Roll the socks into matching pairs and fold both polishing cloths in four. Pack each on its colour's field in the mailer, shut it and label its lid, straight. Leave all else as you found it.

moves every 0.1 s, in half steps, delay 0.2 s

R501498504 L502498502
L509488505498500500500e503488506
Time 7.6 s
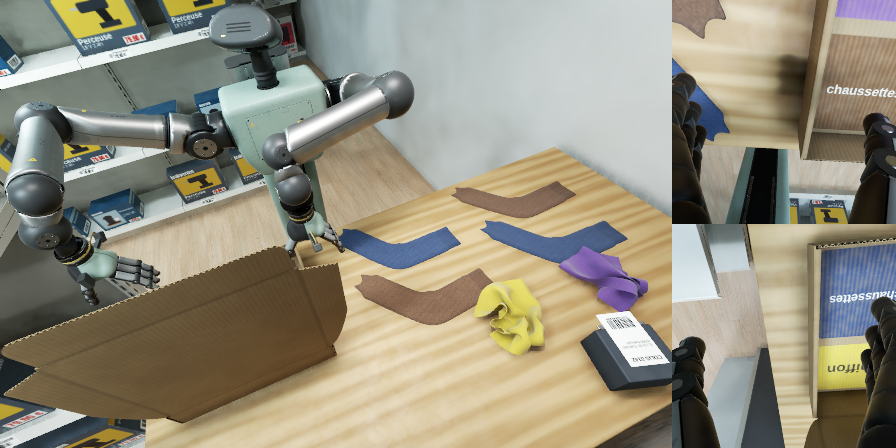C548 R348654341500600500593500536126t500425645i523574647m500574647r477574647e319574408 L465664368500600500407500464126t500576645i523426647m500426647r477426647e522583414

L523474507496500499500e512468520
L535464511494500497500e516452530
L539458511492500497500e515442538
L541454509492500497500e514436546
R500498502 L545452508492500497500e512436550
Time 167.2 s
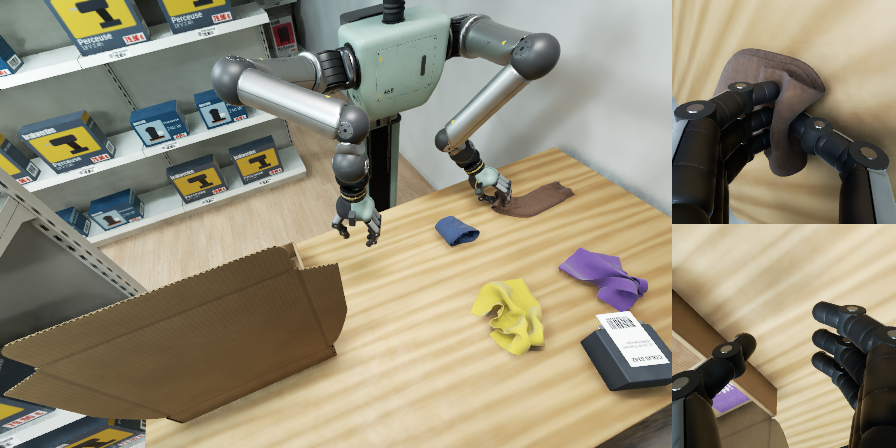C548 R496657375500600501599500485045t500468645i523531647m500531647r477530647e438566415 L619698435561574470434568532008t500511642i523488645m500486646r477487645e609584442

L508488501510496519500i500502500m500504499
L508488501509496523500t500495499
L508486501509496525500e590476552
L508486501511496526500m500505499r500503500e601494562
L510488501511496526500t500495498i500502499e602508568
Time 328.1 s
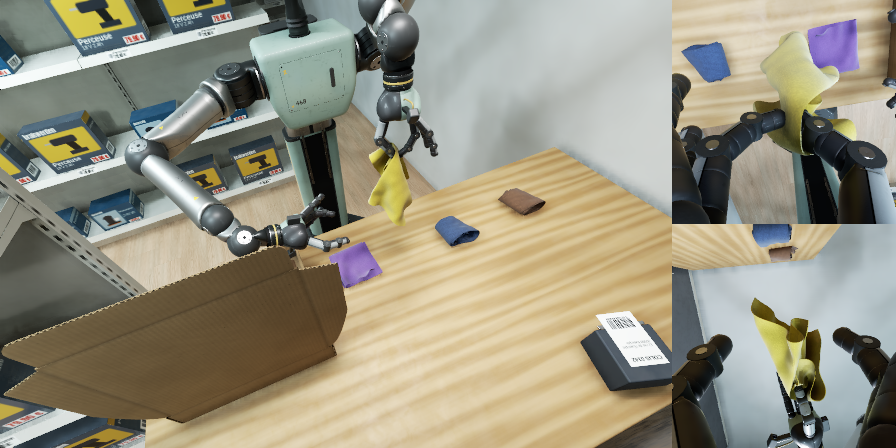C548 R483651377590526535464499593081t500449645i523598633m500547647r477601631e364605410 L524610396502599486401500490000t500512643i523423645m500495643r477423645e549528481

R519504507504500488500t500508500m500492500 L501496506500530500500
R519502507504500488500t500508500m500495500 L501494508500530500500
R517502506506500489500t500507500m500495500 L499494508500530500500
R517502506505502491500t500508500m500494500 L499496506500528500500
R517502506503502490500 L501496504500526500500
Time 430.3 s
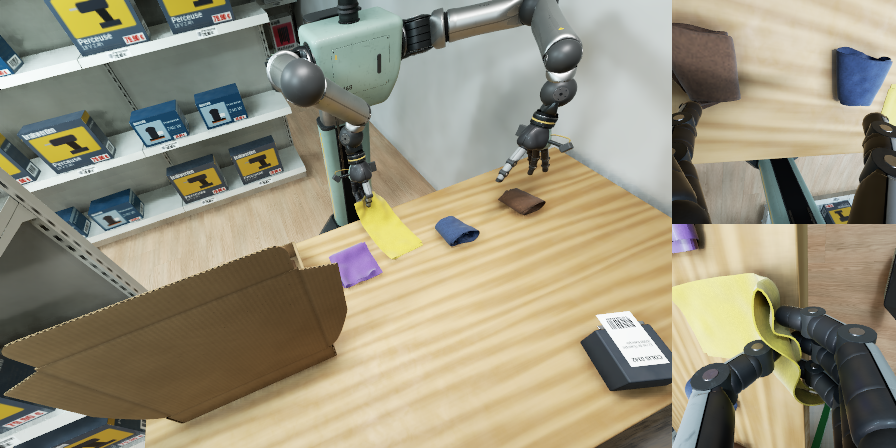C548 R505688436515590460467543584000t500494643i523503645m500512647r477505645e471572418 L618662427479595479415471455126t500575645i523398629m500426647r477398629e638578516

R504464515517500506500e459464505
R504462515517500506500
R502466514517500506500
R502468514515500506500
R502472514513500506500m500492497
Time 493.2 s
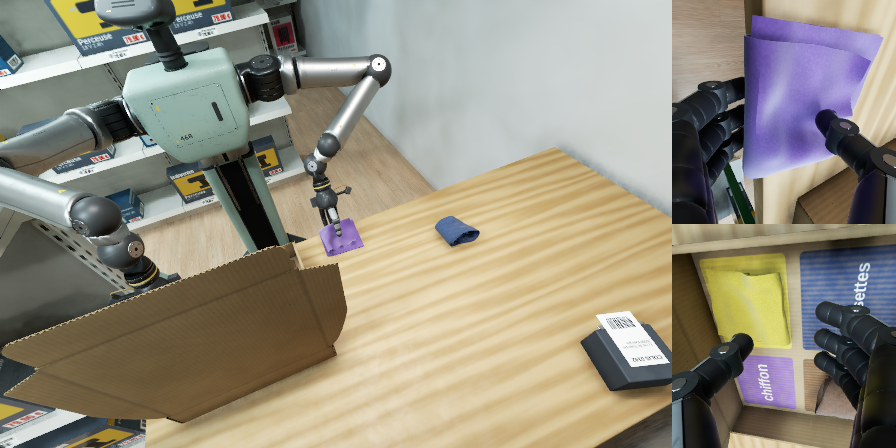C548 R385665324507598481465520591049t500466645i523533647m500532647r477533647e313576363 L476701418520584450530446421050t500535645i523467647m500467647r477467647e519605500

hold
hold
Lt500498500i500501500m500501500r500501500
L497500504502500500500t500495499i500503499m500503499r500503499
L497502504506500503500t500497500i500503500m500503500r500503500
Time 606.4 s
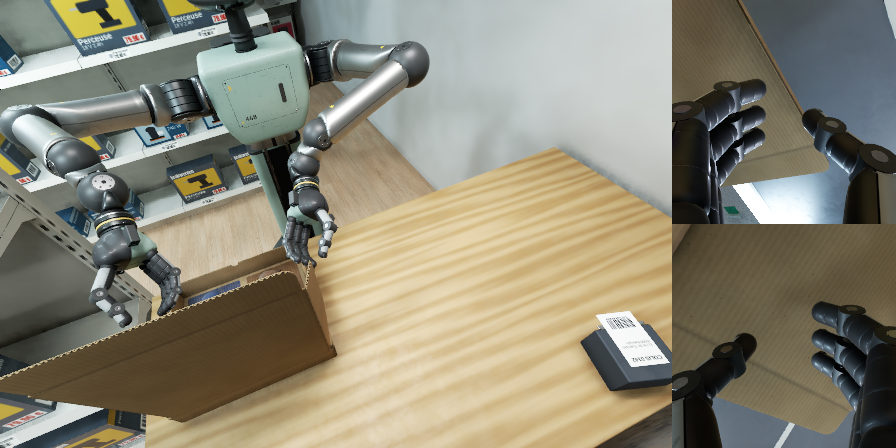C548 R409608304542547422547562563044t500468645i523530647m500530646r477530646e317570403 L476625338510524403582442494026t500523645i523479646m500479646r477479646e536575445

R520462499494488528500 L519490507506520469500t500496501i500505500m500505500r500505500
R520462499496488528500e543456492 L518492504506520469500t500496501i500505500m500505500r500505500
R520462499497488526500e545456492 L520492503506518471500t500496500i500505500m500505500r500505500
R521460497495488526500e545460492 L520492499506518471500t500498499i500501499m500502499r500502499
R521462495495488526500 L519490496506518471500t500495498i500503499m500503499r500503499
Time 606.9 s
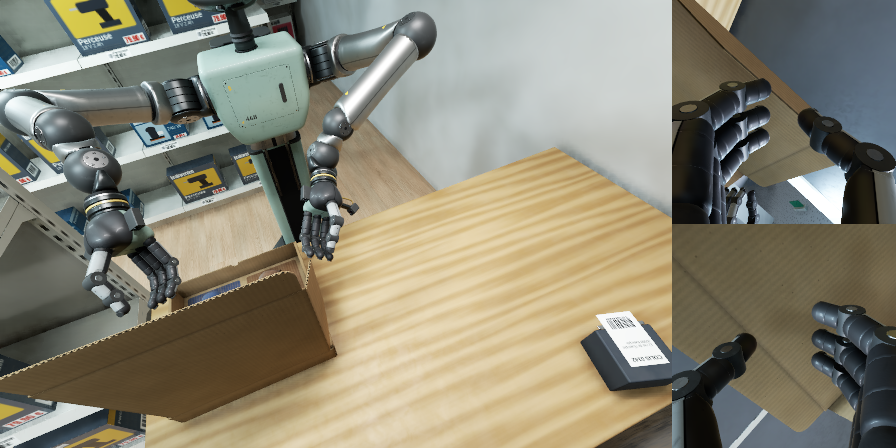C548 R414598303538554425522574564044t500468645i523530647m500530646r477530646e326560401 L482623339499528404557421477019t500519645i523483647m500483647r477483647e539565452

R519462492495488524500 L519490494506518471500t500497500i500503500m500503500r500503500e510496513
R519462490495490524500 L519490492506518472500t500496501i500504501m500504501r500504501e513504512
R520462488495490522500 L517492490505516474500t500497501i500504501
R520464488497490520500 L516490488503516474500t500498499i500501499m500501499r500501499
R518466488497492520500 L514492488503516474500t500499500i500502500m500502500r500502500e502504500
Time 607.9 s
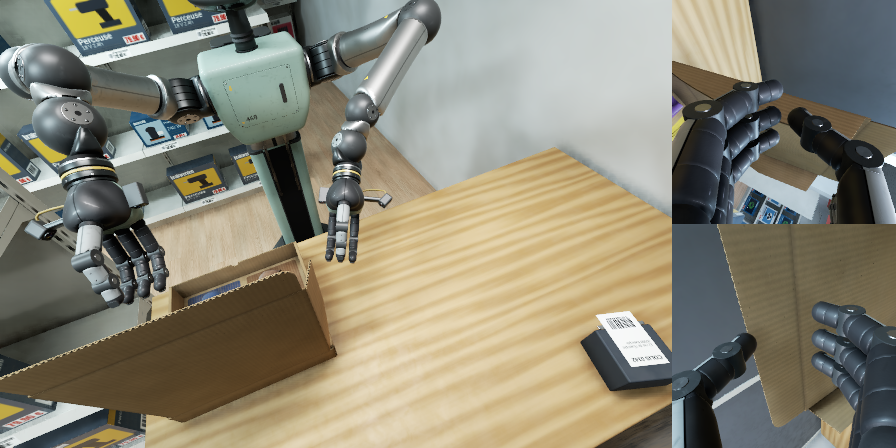C548 R423581296529562427480578559044t500468645i523530647m500530646r477530646e348545400 L490619333488539409506409460003t500511645i523490647m500491647r477491647e541561456

L500496498501504494500t500496499i500502499m500502499r500502499
L500498502t500493497i500504498m500505498r500504498
Lt500493497
hold
hold
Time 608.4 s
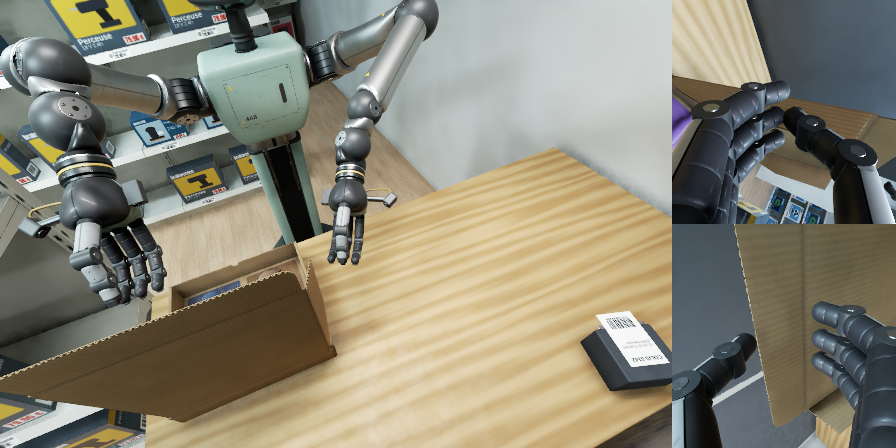C548 R424580296528562427478578558044t500468645i523530647m500530646r477530646e349545400 L490618331486542410494409458000t500507645i523496646m500493647r477496646e540560456

hold
L498500502
hold
hold
hold
R505500491
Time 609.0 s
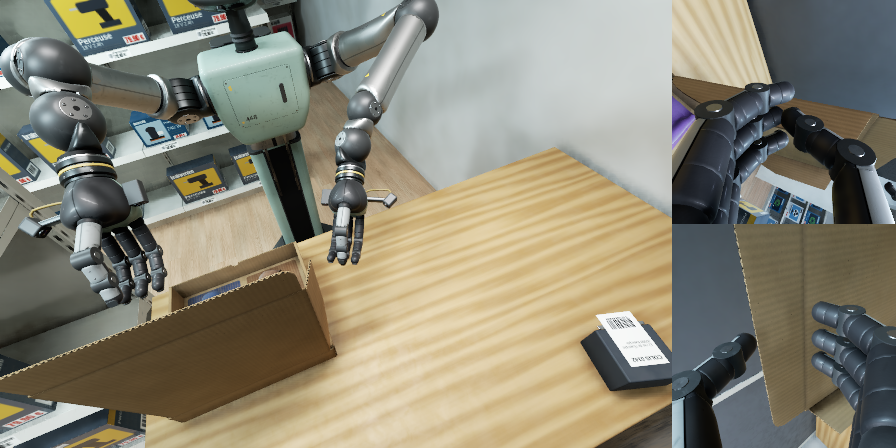C548 R424580296528562427478578558044t500468645i523530647m500530646r477530646e349545400 L490618331486542410494409458000t500506644i523498645m500493647r477498645e540560456

R511500477
R514502470
R514504468
R512504469
R510504473
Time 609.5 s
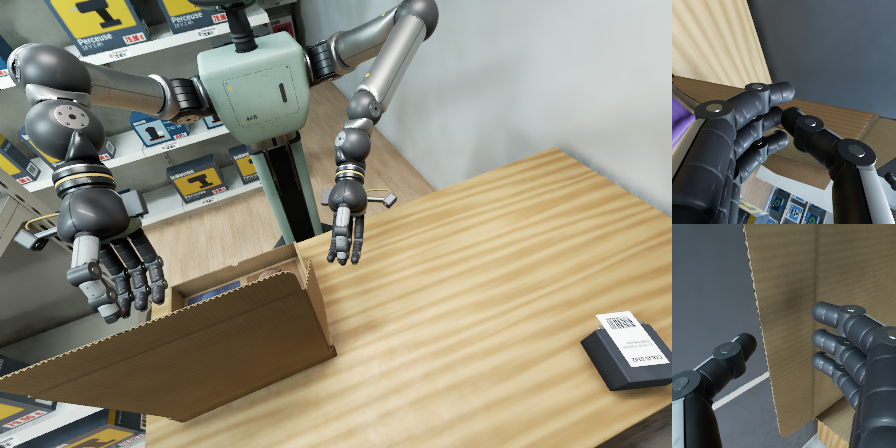C548 R426581290528563427478578558044t500468645i523530647m500530646r477530646e353546398 L490618331486542410494409458000t500506644i523498645m500493647r477498645e540560456

R509504479
R506508485
R503510492
R500514500
R499520504
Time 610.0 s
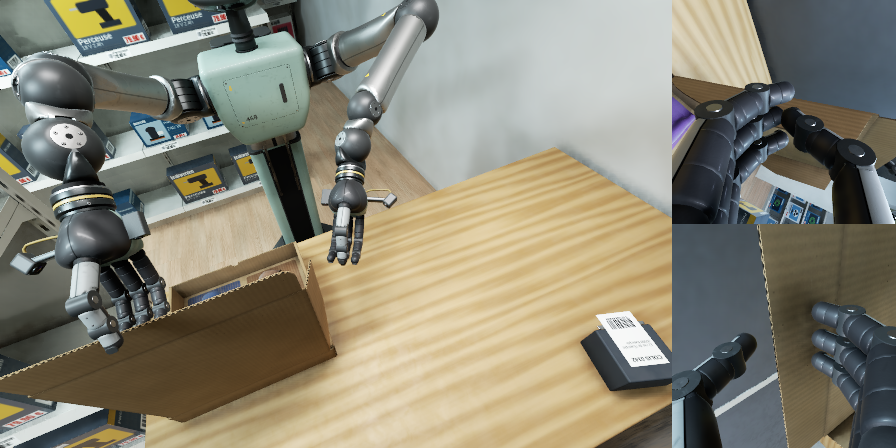C548 R429583283528562427477578558044t500468645i523530647m500530646r477530646e361548394 L490618331486542410494409459000t500506644i523498645m500493647r477498645e540560456

R499526506
R501528506
R501524504
R499514504
hold
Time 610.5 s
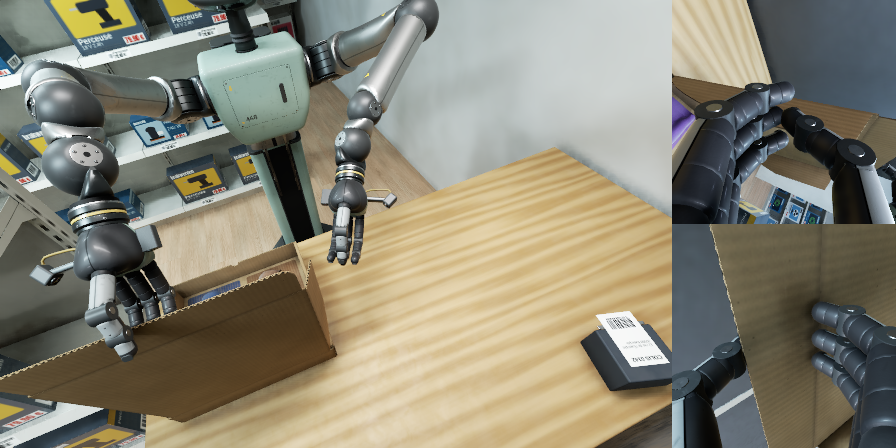C548 R429590283528562427478578558044t500468645i523530647m500530646r477530646e358551393 L490618331486542410494409459000t500506644i523498645m500493647r477498645e540560456

hold
Rt500501500
hold
R500502502496500499500
R500502502490500497500i500499500
R499502504487500494500e480506499
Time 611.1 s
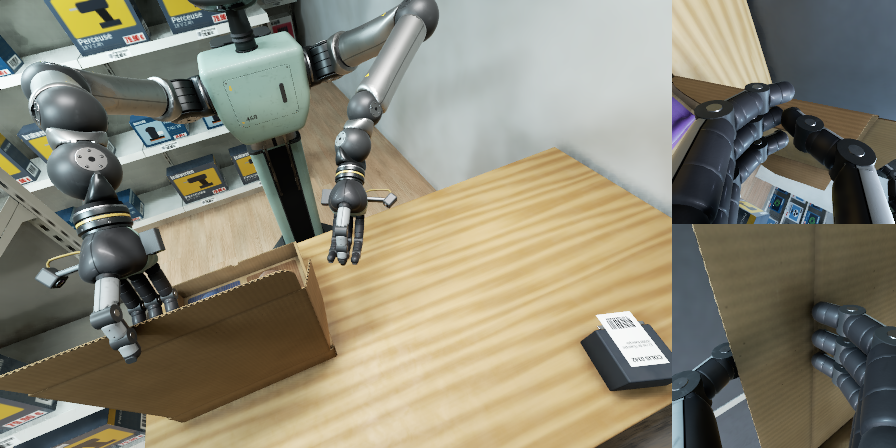C548 R429591283528562426478579557045t500468645i523530647m500530646r477530646e358551393 L490618331486542410494409459000t500506644i523498645m500493647r477498645e540560456

R497504504487500494500t500502500i500499500
R497504504487500494500
R497504504485500494500
R499506504483500494500
R497508504483500494500t500504499i500499500m500499500r500499500
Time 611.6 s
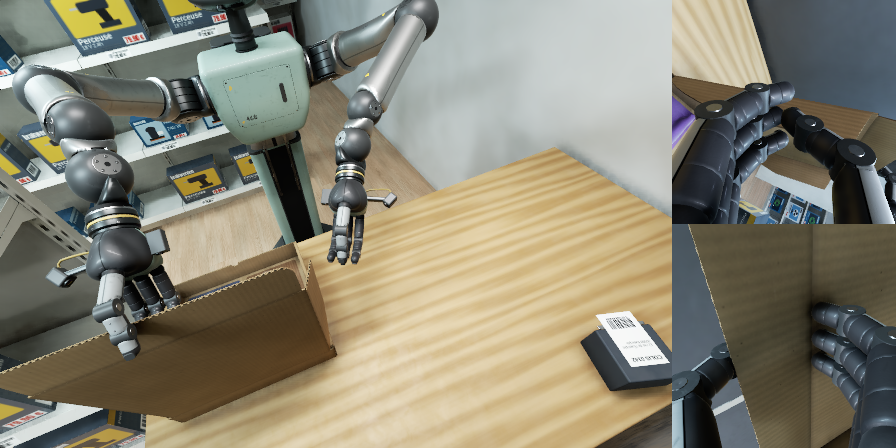C548 R428591284530552420481585549046t500467645i523530646m500530646r477530646e352552393 L490618331486542410494409459000t500506644i523498645m500493647r477498645e540560456

R497508506481498491500t500507498i500497500m500497500r500498500
R497508506481498491500t500512498i500496500m500495500r500496500
R497508508481500491500t500513497i500495499m500495499r500495499
R497508508479500491500e469540492
R497510508477500491500t500509498i500497499m500496499r500497499e469542492
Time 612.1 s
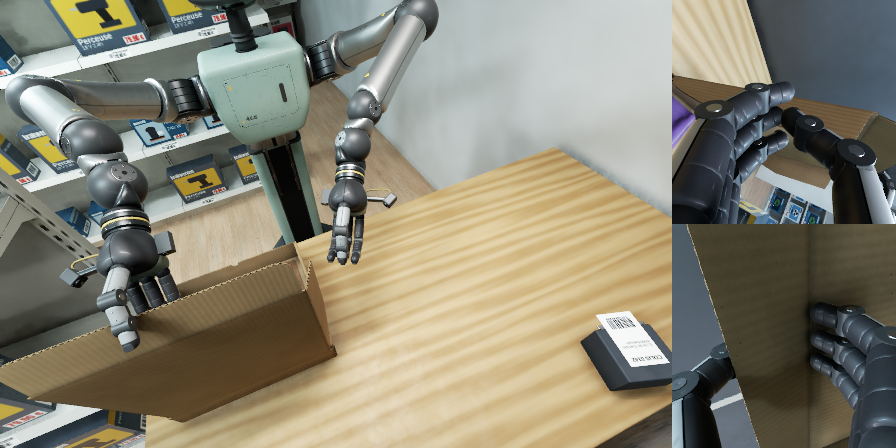C548 R428592285533538414487593535045t500467645i523529646m500529646r477529646e344556394 L490618331486542410494409459000t500506644i523498645m500493647r477498645e540560456

R497512510477500491500t500506499i500499500m500499500r500500501e474534495
R497512510477500493500t500503500i500500501r500501501e478532495
R497512510477500493500t500502500i500501501m500501501r500502501e479540493
R497512508477500491500t500501500i500502501r500503501e479546491
R497512506477500491500m500502501e485544490
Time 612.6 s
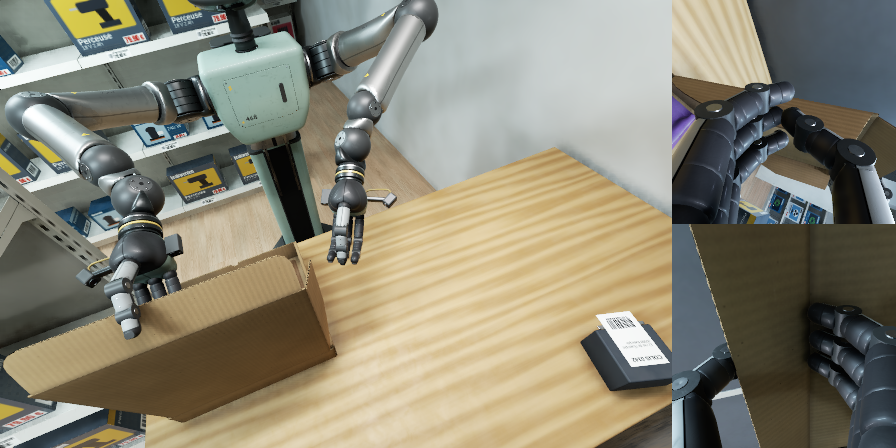C548 R427592287535516408494599515042t500468645i523527646m500528646r477526646e335566393 L490618331486542410494409459000t500506644i523498645m500493647r477498645e540560456

R499514506477500491500t500502500i500503501e491544489
R497514506477500491500t500502500e493546489
R497514506477500493500r500504501e502538488
R497516506477500493500r500503501e506538487
R497516508479500493500t500505499e512538485
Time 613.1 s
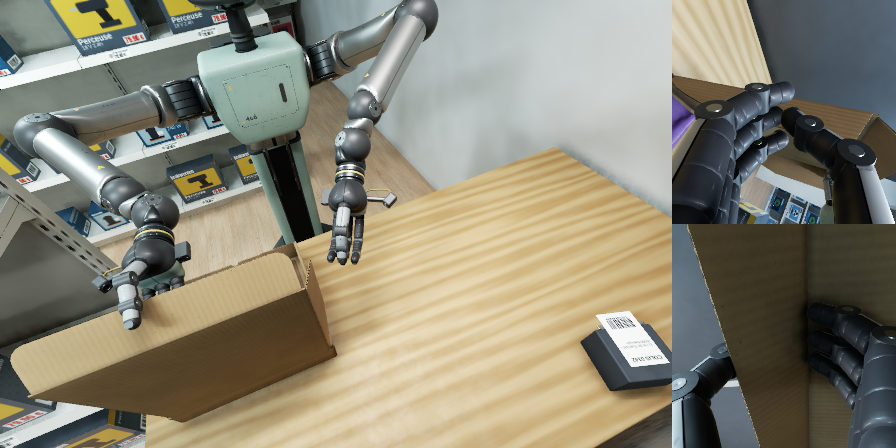C548 R427593288536496407502600496044t500465645i523527646m500527646r477527646e332576391 L490618331486542410494409459000t500506644i523498645m500493647r477498645e540560456

R497518510483500494500t500506499i500502500m500502500r500502500e512536487
R494522513t500508499i500501500m500501500r500501500e505528493
R494526517500500500500e492522499
R493524519506500503500t500511498i500498500m500498500r500498500e490518503
R494524517507500505500t500514497i500497499m500497499r500497499e487516504 L500498502
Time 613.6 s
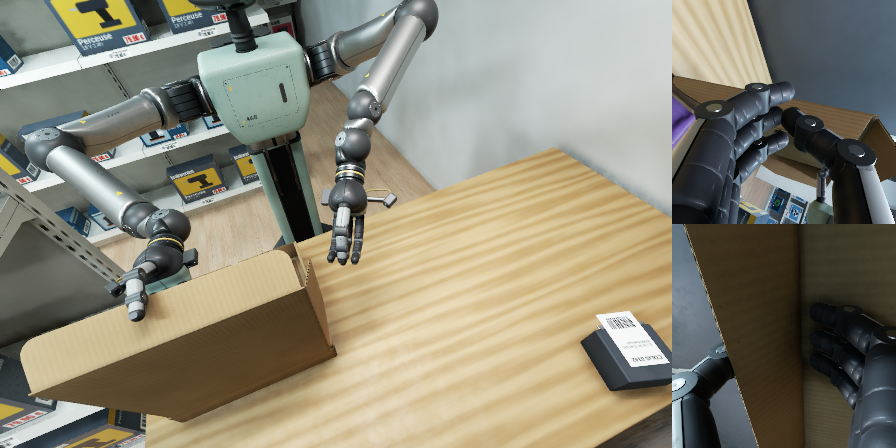C548 R426596291535485408506599486046t500464645i523528646m500528646r477528646e332582390 L490618331486542410494409459000t500506644i523498645m500493647r477498645e540560456

R494526515509500505500
R494528515509500505500t500501501i500503501m500503501r500503501
R496524512510500503500t500498501i500504501m500504501r500504501
R497524510509500505500
R497524508509500505500
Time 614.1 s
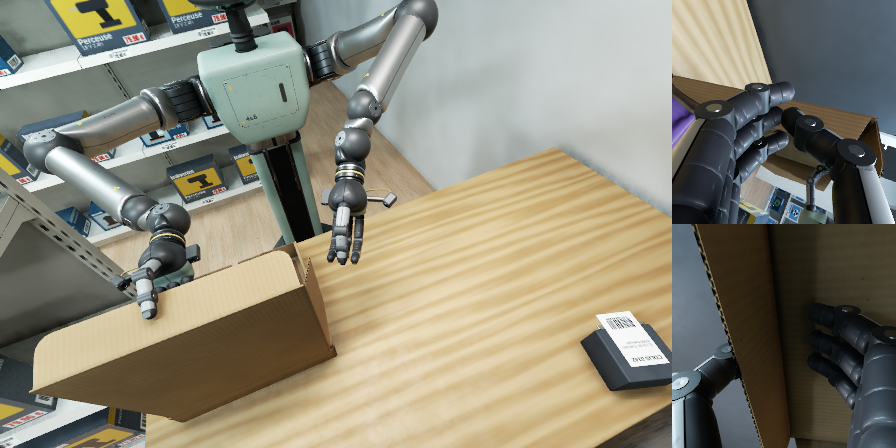C548 R424601295536495407503600495044t500466645i523528646m500528646r477528646e327584392 L490618331486542410494409459000t500506644i523498645m500493647r477498645e540560456

R499522506510500503500t500505500
R501524504508500503500t500507499
R501526504507500505500t500510499
R500526502509500505500t500512499
R500524502507500505500t500514498
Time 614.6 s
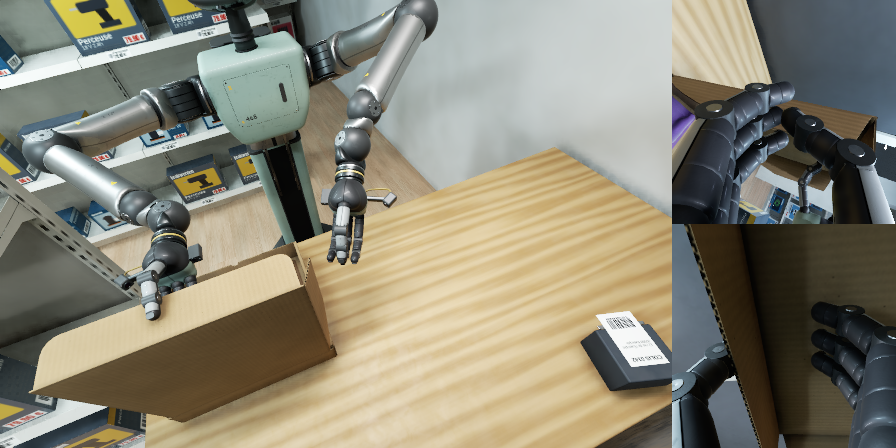C548 R424606296536502407500600502052t500460646i523530646m500530646r477530646e326584393 L490618331486542410494409459000t500506644i523498645m500493647r477498645e540560456

R500520502t500516498
R500516502504500503500t500517497
Rt500518497
Rt500519497
Rt500518497
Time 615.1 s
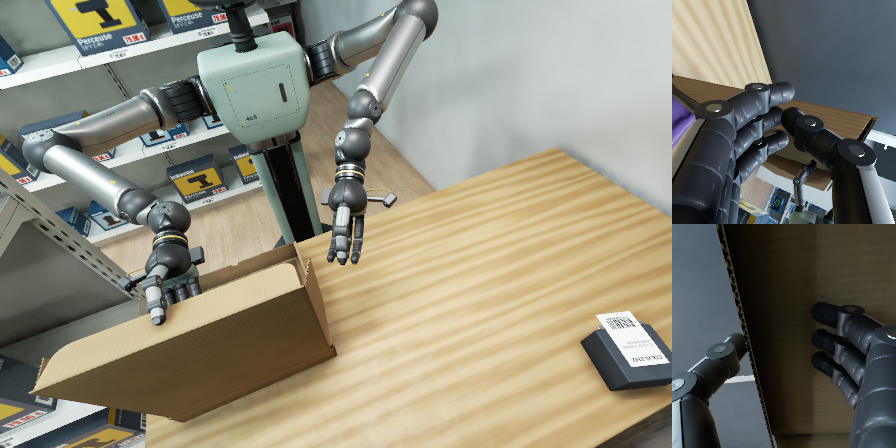C548 R424608296536505407499600505049t500463645i523530646m500530646r477530646e326584393 L490618331486542410494409459000t500506644i523498645m500493647r477498645e540560456

Rt500518496
R500510502t500517496
hold
hold
hold
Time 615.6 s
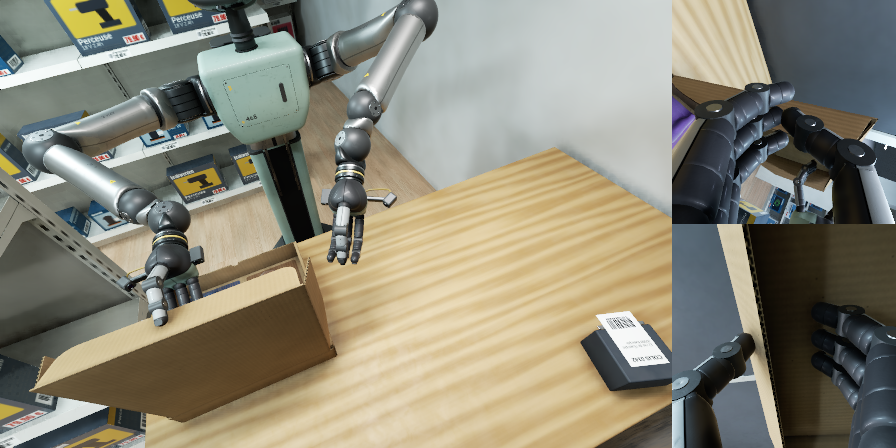C548 R424608296536505407499600505044t500469645i523530646m500530646r477530646e326584393 L490618331486542410494409459000t500506644i523498645m500493647r477498645e540560456

hold
R496496514
R493482525
R488476533
R485480538t500509497
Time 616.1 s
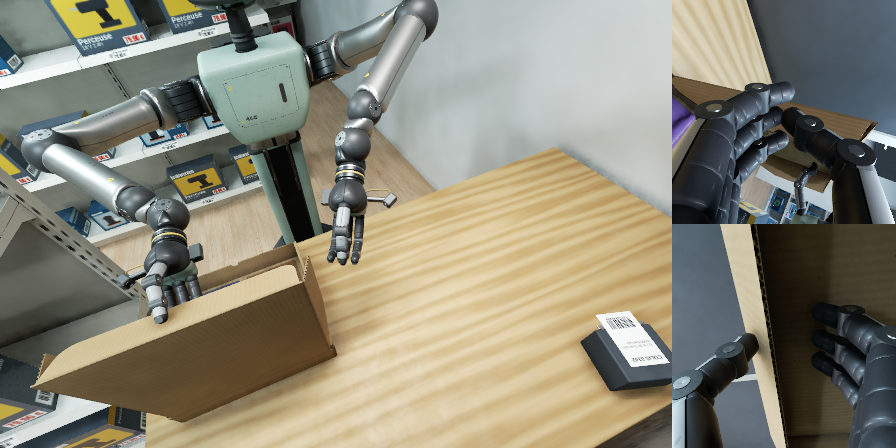C548 R423605298536506407498600506039t500473644i523530646m500530646r477530646e324584394 L490618331486542410494409458000t500506644i523498645m500493647r477498645e540560456

R476488541502498502500t500506498
R467496540502494502500t500504499
R451500532504494503500t500502499
R440504524504494503500t500501501i500498500m500498500r500498500
R438504510506490503500t500497501m500497500r500497500
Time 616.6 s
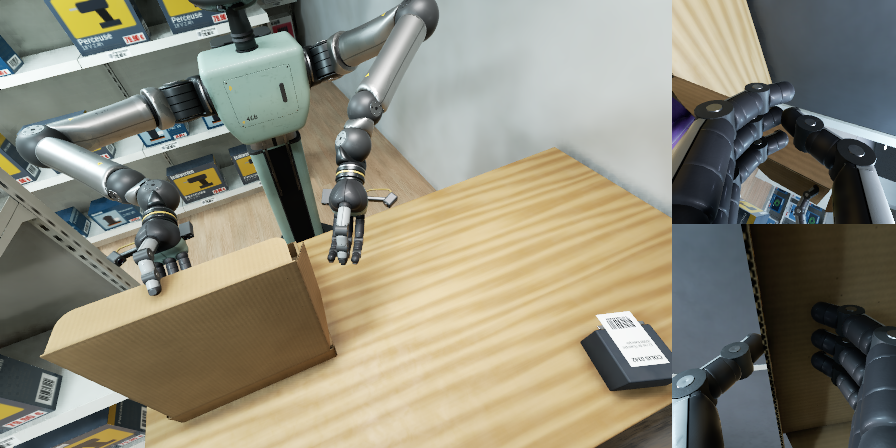C548 R416602308539508408497600507036t500476643i523530646m500530646r477530646e313585402 L491618331486542410494409459000t500506644i523498645m500493647r477498645e540560456

R439506500507486505500t500497501m500499500r500499500
R437512492509486505500i500496500m500496500r500496500
R435518489509486505500t500503500i500499500m500499500r500499500
R431522485509486505500t500508499i500498500m500498500r500498500
R428526481511484506500t500511498i500498500m500498500r500498500
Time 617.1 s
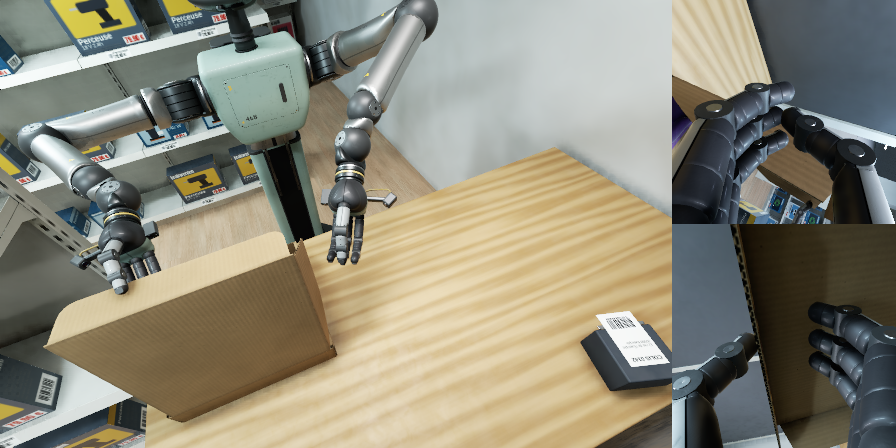C548 R402604308548514413493599513040t500470645i523527646m500527646r477527646e303589412 L490618331486542410494409459000t500506644i523498645m500493647r477498645e540560456

R426528478511484508500t500513497i500497499m500497499r500497499
R430530479511486508500t500510497i500499499m500498499r500498499
R432528477511486508500t500506499i500501500m500501500r500501500
R433522475511486508500t500504499
R437512470509484507500t500504500i500499500m500499500r500499500
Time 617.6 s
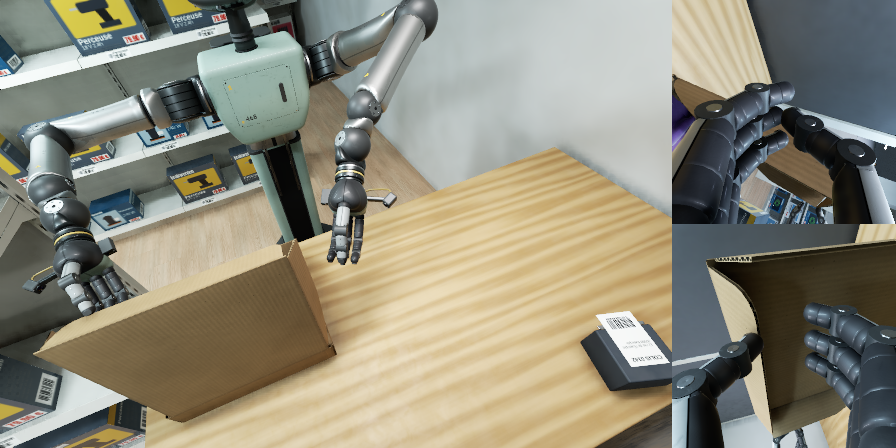C548 R383611303558525423485597520030t500476644i523524646m500524646r477524646e297593421 L490618331486542410494409459000t500506644i523498645m500493647r477498645e540560456

R442510464509484507500i500497500m500497500r500497500e517480478 L501498504500500500500
R455510462507484509500t500500501i500498500m500498500r500498500
R465506459507486509500t500502502i500496501m500496501r500496501
R483512463507488507500i500496501m500496501r500496501
R495510463503492504500t500503500
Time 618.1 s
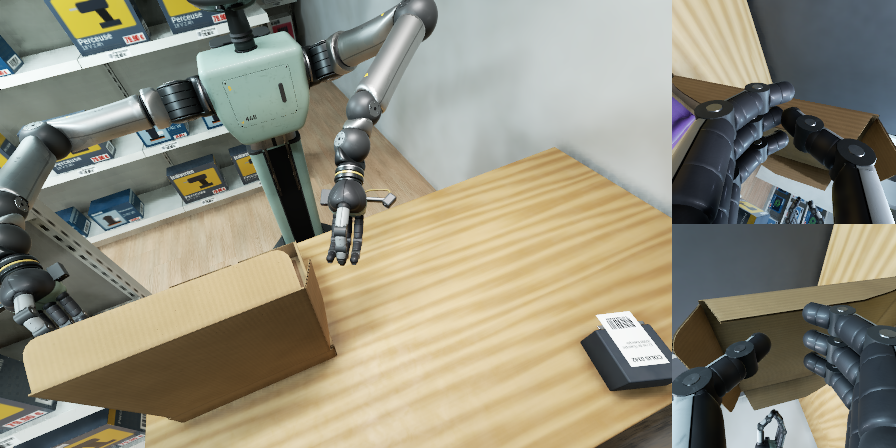C548 R367616292567536436474593525026t500480644i523523646m500523646r477523646e301589415 L490618331486542410494409458000t500506644i523498645m500493647r477498645e540560456

R503510460503494504500t500505500i500495500m500495500r500495500 L501498504
R507508459503494504500t500506500i500494500m500494500r500494500
R514508457501494504500i500494500m500494500r500494500
R515506462501496504500t500505500i500494500m500494500r500494500
R511502477t500505500i500494500m500494500r500494500
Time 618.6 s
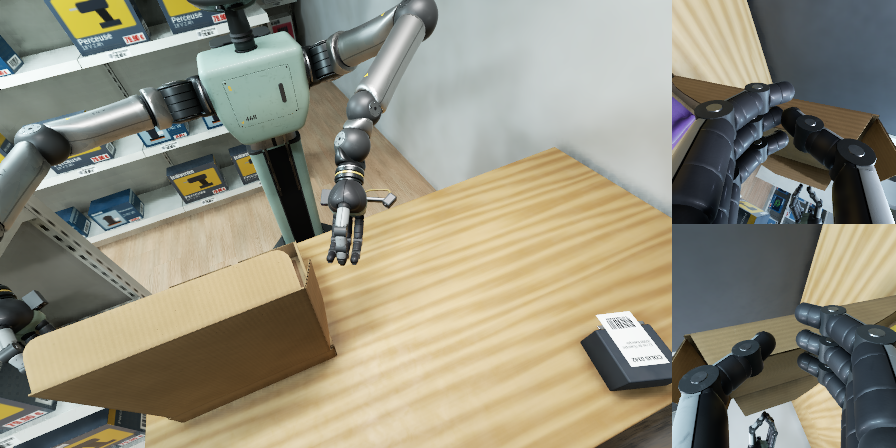C548 R368620281570541442468591526012t500486645i523516647m500516647r477516647e312585403 L490618331486542410494409458000t500506644i523498645m500493647r477498645e540560456

Rt500505500i500494500m500494500r500494500
Rt500505500i500494500m500494500r500494500
Rt500505500i500494500m500494500r500494500
R501496504500500500500t500502499i500498499m500498499r500498499
Rt500506497i500496498m500496498r500496498
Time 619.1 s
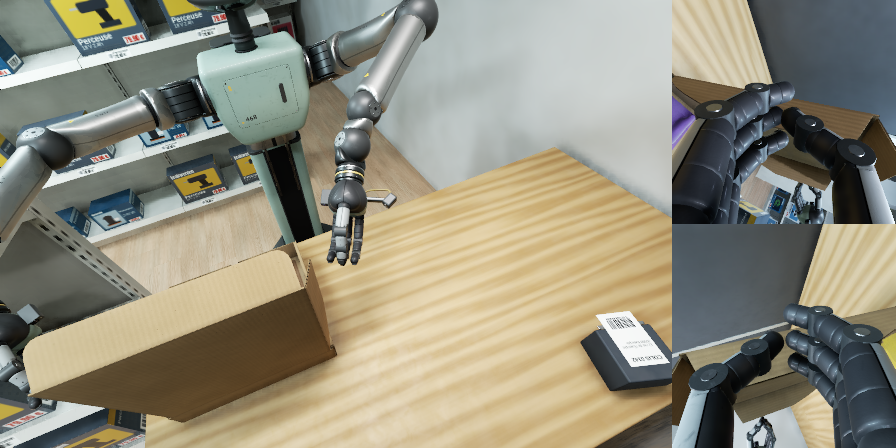C548 R369620277570542443467591527000t500492645i523508647m500508647r477508647e316585400 L490618331486542410494409458000t500506644i523498645m500493647r477498645e540560456

R506498499t500511495i500495497m500493497r500495497 L503500496
R507500495t500511495i500494498r500494498 L504500486
R511500493i500496499r500496499 L505502478
R513500492m500492497 L505502474
R515498490 L504502472
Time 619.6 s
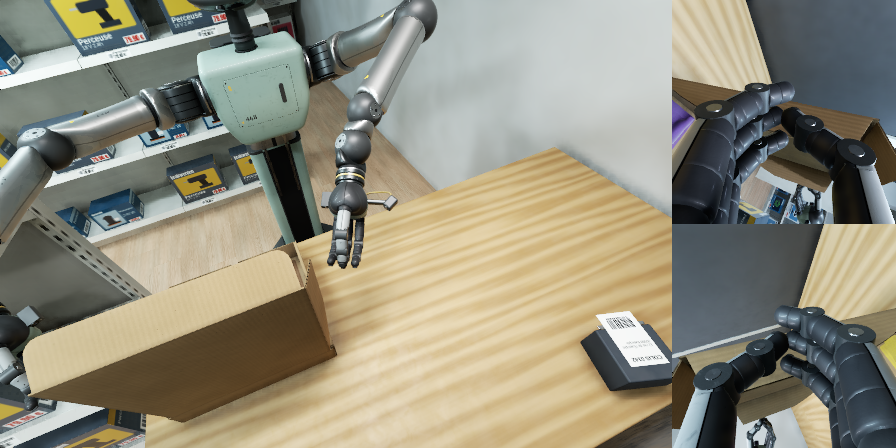C548 R370621276571543443467591527000t500496644i523501644m500508647r477501644e318585398 L491619328486542410494409458000t500506644i523498645m500493647r477498645e539561454

R517498492 L500504472
R519498494 L497502473
R517500496 L495502477
R516500500 L492500481
R516498504 L488500484
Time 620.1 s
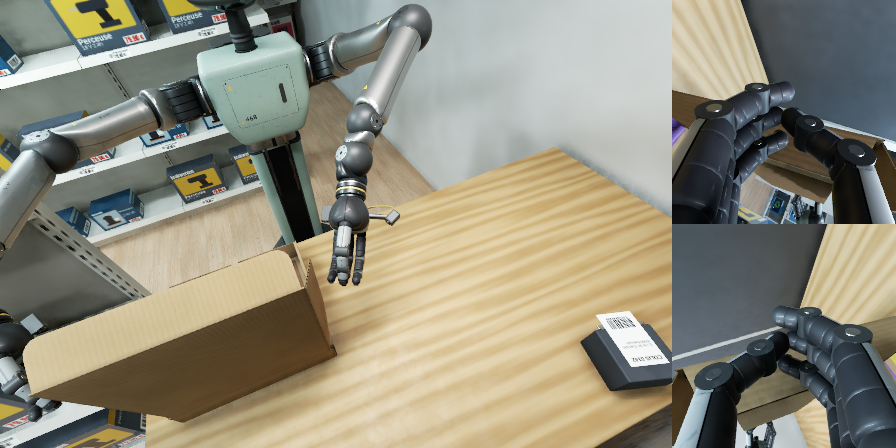C548 R374621273571542443467591527000t500496644i523501644m500508647r477501644e322585395 L490620319486542410494409458000t500506644i523498645m500493647r477498645e535563448

R515496508 L483500490
R515496510 L483498494e478500483
R517496510 L483496494
R517496510 L481496493
R515496510 L478498495
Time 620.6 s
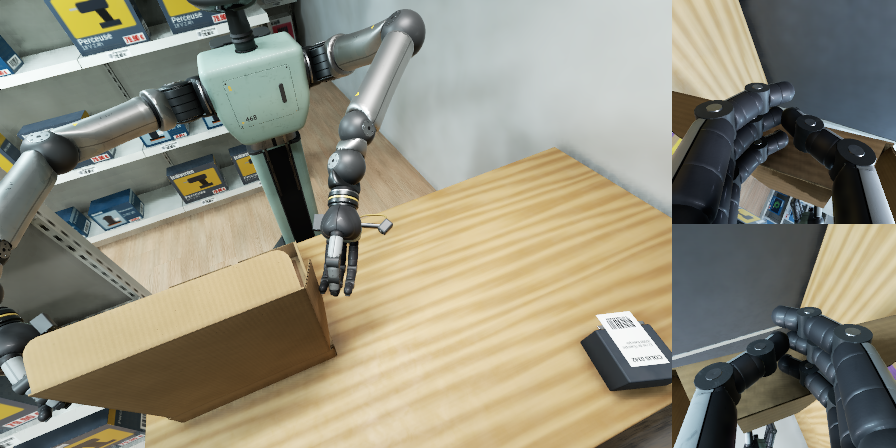C548 R378622273570542443467591527000t500496644i523501644m500508647r477501644e322585395 L486620316486542410494409458000t500506644i523498645m500493647r477498645e530564445

R517496510 L480498495
R512496514 L484498502
R503498521 L486500514502500500500
R496498530502500502500 L486500526
R494498533 L486500532502500500500
